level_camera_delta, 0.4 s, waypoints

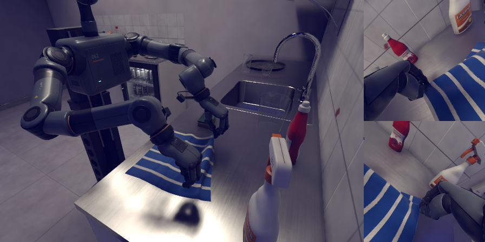R 4 409 386, 1 100 -1, 89 -1 -45, 0, tips 17 45 123, 24 55 125, 6 52 125, -13 51 121. L 112 404 598, 2 100 -1, -89 2 46, 0, tips 15 -48 120, 24 -56 124, 6 -58 125, -13 -51 121. Camera 475, -2 51 86, 100 3 0

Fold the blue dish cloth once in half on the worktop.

R501497499t501496501i500501500m500503500r499504500 L503508498t506476486i498519491m500511494r500500500
